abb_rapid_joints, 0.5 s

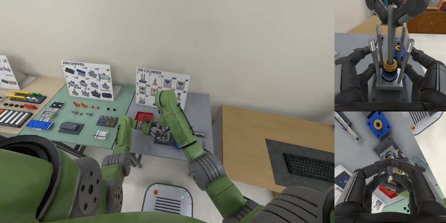R joints -36 -5 69 45 125 141 17, 448 67 181, 0 0 -100, -81 58 0, 0, tips 18 -6 143, 18 3 142, -18 11 145, -18 -10 145. L joints 19 -2 34 42 117 -129 26, 459 82 101, 0 -97 -26, -100 0 0, 73, tips 18 44 147, 18 -44 147, -18 -21 147, -18 22 146. Torso joints 809. Base. Camera 106 12 826, 58 8 -81, 14 -99 0
T_ROB_R: MoveAbsJ [-35.7,-5.1,69.3,45.0,125.2,141.0,16.8], vmax, fine, tool0;
T_ROB_R: g_MoveTo 0.0;
T_ROB_R: Set_thumb [18.1,-6.3,143.2];
T_ROB_R: Set_index [18.4,3.2,142.2];
T_ROB_R: Set_middle [-18.4,10.6,145.0];
T_ROB_R: Set_ring [-18.4,-10.3,144.9];
T_ROB_L: MoveAbsJ [18.6,-2.3,34.3,42.3,116.6,-129.3,26.0], vmax, fine, tool0;
T_ROB_L: g_MoveTo 72.6;
T_ROB_L: Set_thumb [18.4,44.3,146.5];
T_ROB_L: Set_index [18.4,-44.3,146.6];
T_ROB_L: Set_middle [-18.4,-21.3,146.6];
T_ROB_L: Set_ring [-18.4,22.4,146.2];
Set_torso [809.4];
Set_base [0.0,0.0,0.0];

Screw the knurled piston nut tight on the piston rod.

T_ROB_R: MoveAbsJ [-34.3,-4.5,75.7,34.4,130.9,133.1,-34.7], vmax, fine, tool0;
T_ROB_R: Set_thumb [18.2,14.3,130.4];
T_ROB_R: Set_index [18.4,-25.6,121.4];
T_ROB_R: Set_middle [-18.4,-26.3,119.1];
T_ROB_R: Set_ring [-18.4,25.9,120.1];
T_ROB_L: MoveAbsJ [18.6,-2.1,33.8,42.6,116.6,-129.4,26.1], vmax, fine, tool0;
T_ROB_L: g_MoveTo 73.0;
T_ROB_L: Set_thumb [18.4,44.5,146.5];
T_ROB_L: Set_index [18.4,-44.6,146.6];
T_ROB_L: Set_middle [-18.4,-13.2,144.6];
T_ROB_L: Set_ring [-18.4,14.7,143.8];
Set_base [0.0,0.1,0.0];
